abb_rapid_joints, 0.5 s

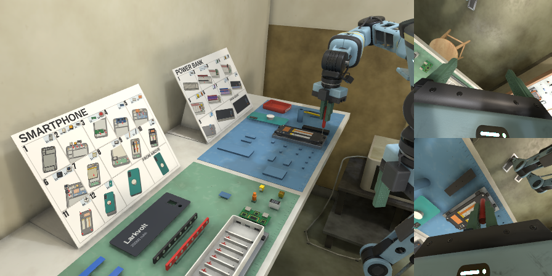R joints 118 81 -112 142 -102 80 -166, 295 -324 919, 0 0 -100, -74 67 0, 11. L joints 124 93 -90 138 -80 100 -119, 290 389 1041, 0 0 -100, -25 97 0, 110. Torso joints 453. Base. Camera 530 855 1418, 16 -87 -46, -98 -17 0
T_ROB_R: MoveAbsJ [117.8,80.9,-112.4,142.0,-101.5,79.7,-166.1], vmax, fine, tool0;
T_ROB_R: g_MoveTo 11.4;
T_ROB_L: MoveAbsJ [124.2,93.1,-89.8,138.3,-80.2,99.7,-119.2], vmax, fine, tool0;
T_ROB_L: g_MoveTo 110.0;
Set_torso [453.3];
Set_base [0.0,0.0,0.0];

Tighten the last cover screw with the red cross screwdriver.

T_ROB_R: MoveAbsJ [116.6,80.9,-112.4,142.0,-102.6,79.1,-160.0], vmax, fine, tool0;
T_ROB_R: g_MoveTo 3.8;
T_ROB_L: MoveAbsJ [124.2,93.0,-89.7,138.3,-80.2,99.7,-119.1], vmax, fine, tool0;
Set_base [0.0,-0.1,0.0];
